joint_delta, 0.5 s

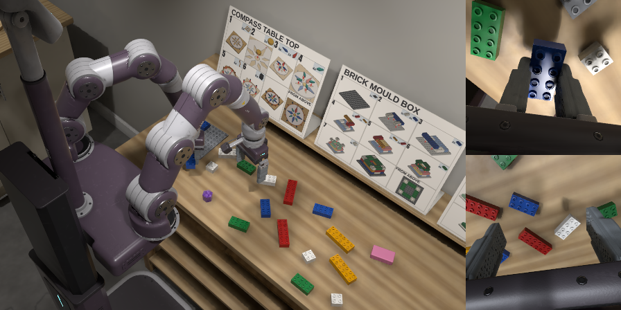R joints 4 27 6 114 0 33 6, 424 -213 192, 0 0 -100, 18 98 0, 94. L joints -25 32 37 92 1 20 -113, 394 30 62, -1 -1 -100, 68 -73 0, 31. Torso joints 805. Base. Camera -405 -883 1448, 49 44 -75, 69 -73 2

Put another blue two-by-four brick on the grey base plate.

R500499500501500500500500 L577592435377491594651490
